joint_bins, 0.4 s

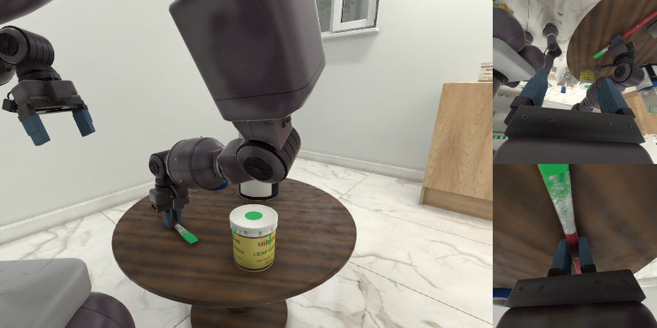R joints 58 29 -44 85 29 -80 14, 602 -95 437, 0 0 -100, -61 79 0, 16. L joints 84 59 -66 139 66 -75 -20, 469 63 724, -14 -31 -94, 91 -43 0, 84. Torso joints 59. Camera -69 -290 816, 95 -4 -30, -4 -100 -2

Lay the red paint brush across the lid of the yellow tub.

131 142 136 175 139 90 141 0 128 128 128 128 128 128 128 228 128
